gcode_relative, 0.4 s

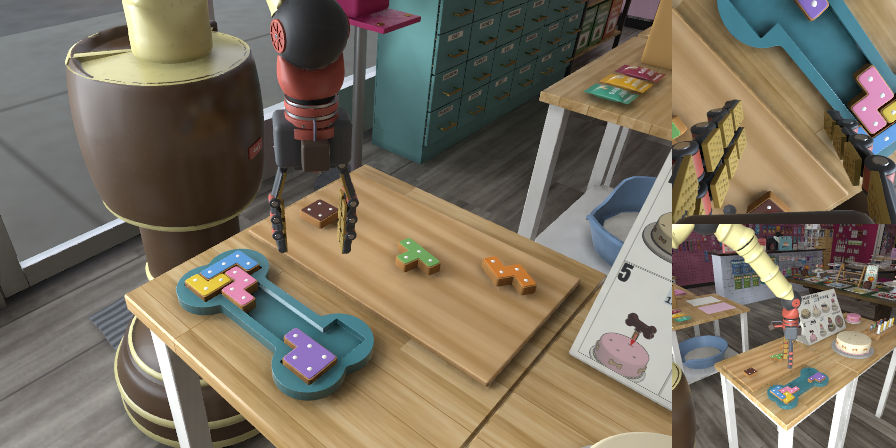R 486 -391 106, 0 0 -100, -89 -46 0, 72. Camera 713 -966 569, -26 77 -58, 94 33 1

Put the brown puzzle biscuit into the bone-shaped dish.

G91 G1 X-17.2 Y56.7 Z0.7 A0.0 B0.1 C-15.6 S72.0
